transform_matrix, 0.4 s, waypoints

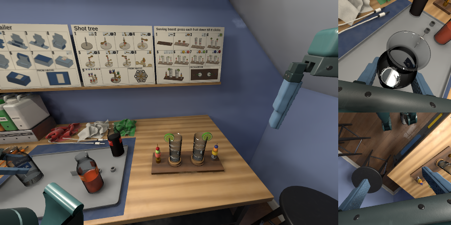R 337 -101 406, 0 0 -100, 0 100 0, 110. L 165 692 95, 66 -34 -67, -45 -89 0, 59. Base. Head 26 29. Camera 111 39 511, 79 38 -48, 43 -90 0
right matrix: -1.000 0.001 0.000 0.337 0.001 1.000 0.002 -0.101 0.000 0.002 -1.000 0.406; gripper: 0.110
left matrix: 0.594 -0.453 0.664 0.165 -0.304 -0.891 -0.336 0.692 0.744 -0.002 -0.668 0.095; gripper: 0.059
base: 0.000 0.000 0.000
head: 0.450 0.499

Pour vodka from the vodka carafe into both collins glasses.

left matrix: 0.600 -0.453 0.659 0.165 -0.301 -0.891 -0.339 0.692 0.741 0.005 -0.672 0.094; gripper: 0.076
